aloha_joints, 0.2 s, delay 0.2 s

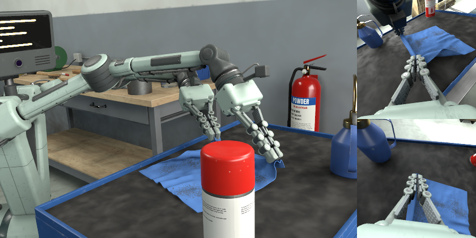R joints 114 -6 111 43 42 57 27, 777 -515 56, 36 -57 -74, -84 -54 0, 2. L joints 105 -14 -100 37 -32 40 -44, 680 -354 54, 20 -87 -45, -97 -22 0, 2. Torso joints 256. Camera 576 -1196 331, 3 96 -27, 100 -4 -6
[1.832, -0.251, -1.747, 0.646, -0.559, 0.692, -0.769, 0.02, 1.994, -0.099, 1.937, 0.752, 0.738, 0.995, 0.476, 0.02, 0.256]

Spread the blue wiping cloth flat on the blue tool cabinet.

[1.789, -0.279, -1.745, 0.545, -0.565, 0.750, -0.820, 0.05, 1.935, -0.080, 1.928, 0.664, 0.740, 1.012, 0.542, 0.00, 0.256]
